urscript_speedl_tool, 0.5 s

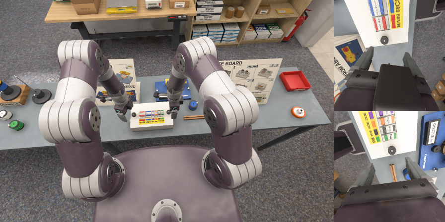R 36 773 411, 0 100 1, -6 -1 100, 86. L -218 771 391, 1 100 0, -25 0 -97, 85. Base. Camera 913, 0 89 46, 100 0 0

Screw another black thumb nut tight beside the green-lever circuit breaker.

speedl(in_tool([-0.082, -0.046, -0.103, 0.00, 0.00, 0.00]), a=5) # right
rq_move(0) # right
speedl(in_tool([-0.063, 0.071, -0.101, 0.00, -0.01, 0.00]), a=5) # left
rq_move(1) # left
set_base([0.000, 0.000, 0.000])
